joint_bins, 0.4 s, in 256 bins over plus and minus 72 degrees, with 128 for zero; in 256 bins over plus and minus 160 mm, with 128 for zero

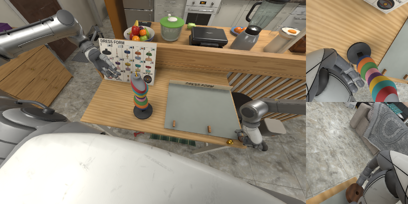R joints 78 67 -123 98 -89 74 2, 399 -440 20, 0 0 -100, -75 -66 0, 20, tips 15 24 122, 18 73 124, 7 49 70, -11 45 62. L joints 21 88 -18 116 137 -81 99, 431 313 300, -35 -93 -10, -7 -8 99, 27, tips 14 -24 135, 25 -68 137, 7 -66 137, -11 -43 72. Torso joints 812. Base. Camera 120 21 655, 49 16 -86, 31 -95 0

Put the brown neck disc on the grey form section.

129 129 128 130 128 129 128 12 128 128 128 128 128 128 128 128 128 128 128 128 128 128 128 128 128 128 128 66 128 128 128 128 128 128 128 128 128 128 128 128 128 128 128 128
